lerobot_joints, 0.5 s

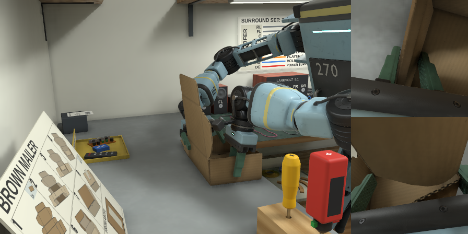R joints 83 54 -102 86 -12 47 -111, 458 -175 883, 2 94 -34, 100 -5 -8, 110. L joints 78 15 -84 97 53 -90 78, 439 9 855, 17 0 -99, -3 -100 0, 29. Torso joints 478. Base. Camera 819 807 1230, -25 -94 -24, -96 26 -3
{"right_j1.pos": 82.7, "right_j2.pos": 53.9, "right_j3.pos": -102.5, "right_j4.pos": 85.9, "right_j5.pos": -11.9, "right_j6.pos": 47.1, "right_j7.pos": -110.8, "right_grip.pos": 100, "left_j1.pos": 78.0, "left_j2.pos": 14.8, "left_j3.pos": -83.7, "left_j4.pos": 97.0, "left_j5.pos": 52.8, "left_j6.pos": -89.9, "left_j7.pos": 78.3, "left_grip.pos": 27, "t1.pos": 478.0, "forward.pos": 0.0, "left.pos": 0.0, "turn_left.pos": 0.0}

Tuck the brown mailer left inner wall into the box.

{"right_j1.pos": 82.2, "right_j2.pos": 53.9, "right_j3.pos": -102.1, "right_j4.pos": 85.6, "right_j5.pos": -11.9, "right_j6.pos": 47.1, "right_j7.pos": -111.9, "right_grip.pos": 100, "left_j1.pos": 77.9, "left_j2.pos": 16.1, "left_j3.pos": -83.6, "left_j4.pos": 98.0, "left_j5.pos": 52.6, "left_j6.pos": -89.8, "left_j7.pos": 78.1, "left_grip.pos": 14, "t1.pos": 477.8, "forward.pos": 0.0, "left.pos": 0.0, "turn_left.pos": 0.0}
